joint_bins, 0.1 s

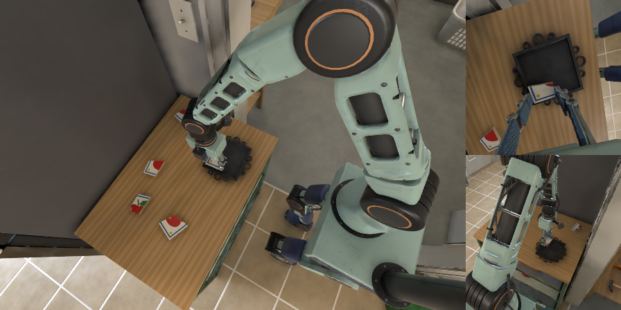R joints 5 34 11 115 -11 33 -76, 468 32 49, -1 0 -100, -100 0 1, 55. Torso joints 402. Base. Camera 248 239 775, 22 -33 -92, -88 -48 -3

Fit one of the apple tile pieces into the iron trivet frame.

128 129 128 128 128 127 128 92 128 128 128 128
